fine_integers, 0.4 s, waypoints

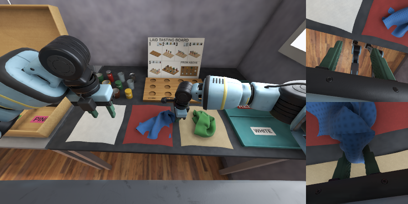R 508 -135 812, 0 0 -100, 100 -2 0, 24. L 400 179 1011, 0 0 -100, 0 -100 0, 55. Base. Head 0 49. Camera 187 0 1320, 66 0 -75, 0 -100 0
50787,-13542,81208,22370,22036,-48,2351,39967,17916,101053,31396,-19,-56,5490,0,0,0,16,8507

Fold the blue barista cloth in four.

50779,-13540,81207,22369,22040,-55,1555,39968,17917,101084,31394,-15,-76,5490,3,-9,1,18,8505
